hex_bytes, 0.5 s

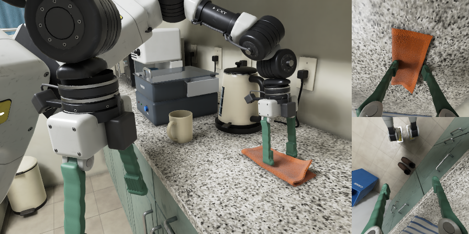R -99 245 278, 0 100 0, 35 0 94, 124. L 270 361 627, 7 99 -16, 91 0 42, 70. Camera 1289, -2 35 94, 100 5 0

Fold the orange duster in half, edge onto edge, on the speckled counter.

8008008008008008000007DC84274C8008008006F6
